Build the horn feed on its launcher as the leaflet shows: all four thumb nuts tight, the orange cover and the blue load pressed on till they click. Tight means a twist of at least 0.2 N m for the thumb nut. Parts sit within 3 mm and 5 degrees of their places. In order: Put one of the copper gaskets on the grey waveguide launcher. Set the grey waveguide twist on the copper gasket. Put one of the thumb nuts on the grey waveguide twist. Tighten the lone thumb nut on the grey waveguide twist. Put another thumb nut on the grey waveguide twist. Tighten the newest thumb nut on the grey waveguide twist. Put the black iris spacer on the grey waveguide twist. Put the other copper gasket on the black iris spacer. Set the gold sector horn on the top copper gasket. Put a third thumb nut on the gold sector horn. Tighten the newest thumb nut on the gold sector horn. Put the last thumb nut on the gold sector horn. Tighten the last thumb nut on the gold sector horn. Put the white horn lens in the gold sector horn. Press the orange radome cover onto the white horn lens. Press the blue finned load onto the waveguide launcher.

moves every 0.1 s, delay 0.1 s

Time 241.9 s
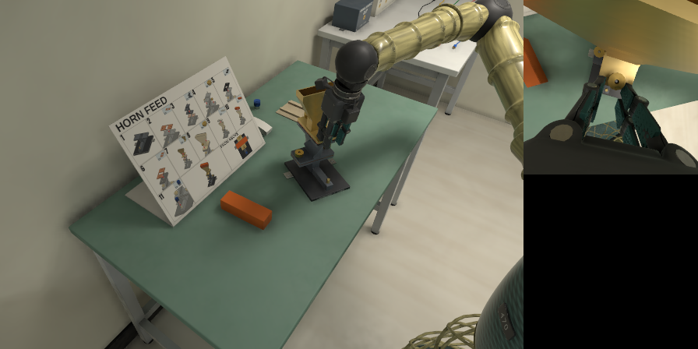C545 R547651437493598516591499542027e650599497

R496500522e505516504
R489500520
R489500507
R496500492
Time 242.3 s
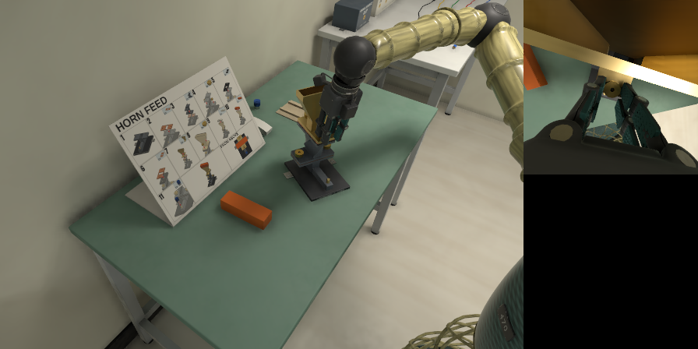C545 R545651444493599515591500542027e650601498

R505500478
R509500478
R510499490
R505499507
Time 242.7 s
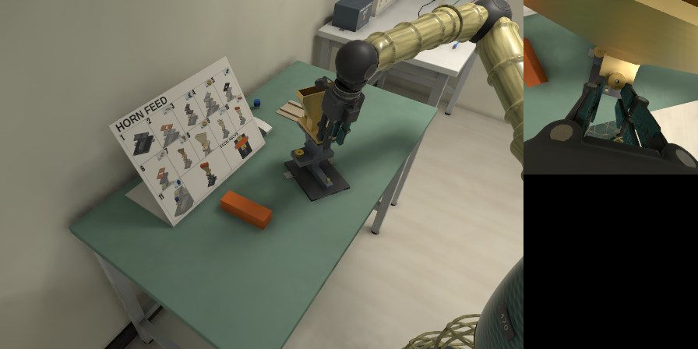C545 R547651437493599516591500542027e650599497

R496500521
R493500521
R497500512
R502500504
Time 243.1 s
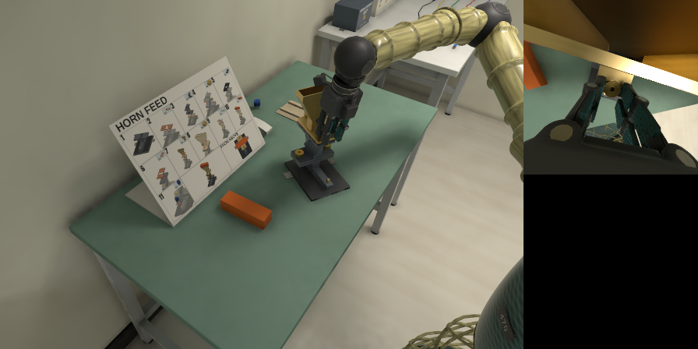C545 R545651444493599515591500542028e652603498

hold
hold
R499500499
R494500496
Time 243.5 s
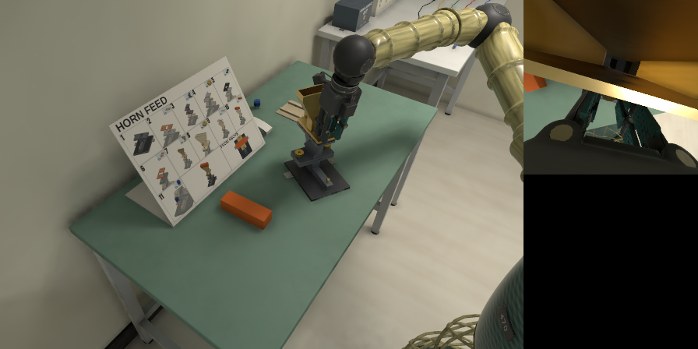C545 R545651444492599515591501542028e652602498

R496500488
R504499478
R510499479
R510499490
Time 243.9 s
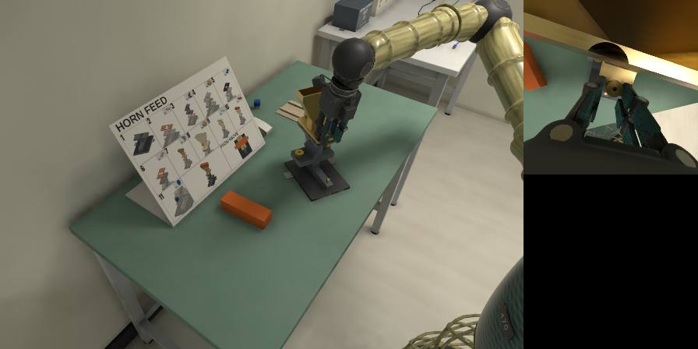C545 R546652439494599516591499541028e650598497

R504499506
R495500521
R490500520e500508502
R490500508
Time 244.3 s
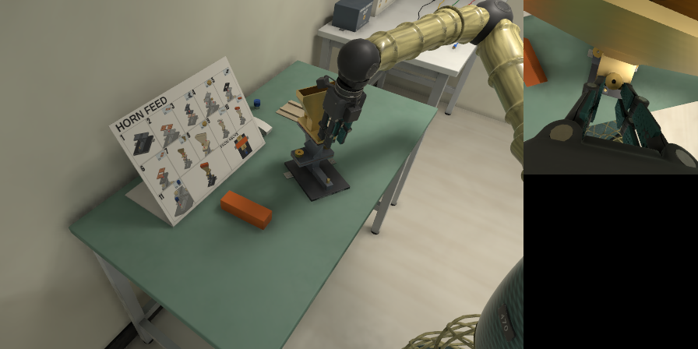C545 R545651442493599515591500542028e651602498

R495500491
R505499477
R510499478
R510499489
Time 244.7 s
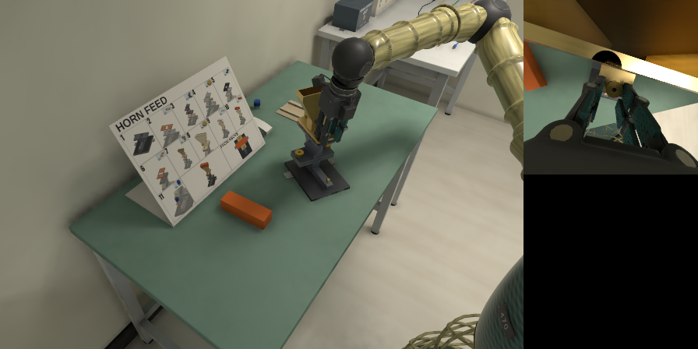C545 R546651439493599516591500541027e649598497

R505500506
R496500522
R489501521
R489500508
